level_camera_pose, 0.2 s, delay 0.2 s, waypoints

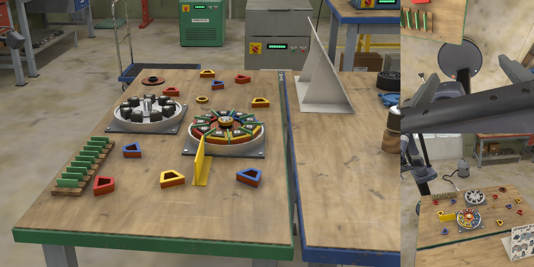R -434 328 824, 0 100 0, 32 0 -95, 110. Base. Camera 641, -1 43 90, 100 3 0
R391582456500600500532500405110 B500500500

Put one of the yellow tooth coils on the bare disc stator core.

R391582457500600500532500405110 B541594436
